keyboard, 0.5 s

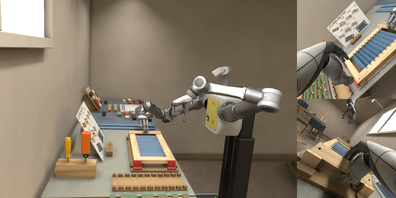R 11 572 1750, 7 83 -55, 10 -56 -82, 58, tips 12 14 134, 26 88 136, 7 89 135, -11 43 71. L 185 361 1370, 0 100 0, 100 0 -8, 57, tips 13 -14 134, 26 -87 135, 7 -87 135, -11 -43 72. Base. Camera 1475, 1 18 98, 100 -6 0

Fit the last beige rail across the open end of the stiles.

R> d1 r1 s1 x14 thumb 1 2 0 index 0 -9 0 middle 0 -10 0
